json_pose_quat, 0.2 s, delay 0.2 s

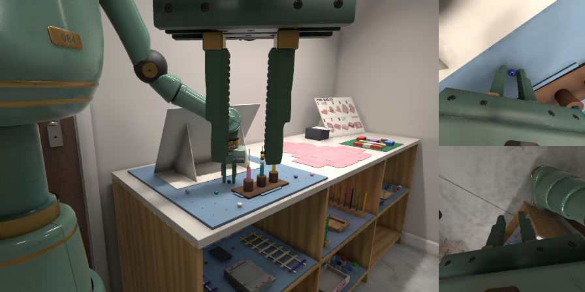R 417 -168 1102, 0 0 -100, -100 -8 0, 26. L 308 496 824, -1 10 -99, 100 4 0, 22. Base. Camera 430 -345 1142, -18 96 -23, 98 18 0
{"right": {"position": [0.417, -0.168, 1.102], "rotation": [0.002, 0.734, -0.680, 0.000], "gripper": 0.026}, "left": {"position": [0.308, 0.496, 0.824], "rotation": [0.038, -0.692, -0.720, -0.035], "gripper": 0.022}, "base": [0.000, 0.000, 0.000]}

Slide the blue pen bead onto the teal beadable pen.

{"right": {"position": [0.417, -0.169, 1.102]}, "left": {"gripper": 0.016}}
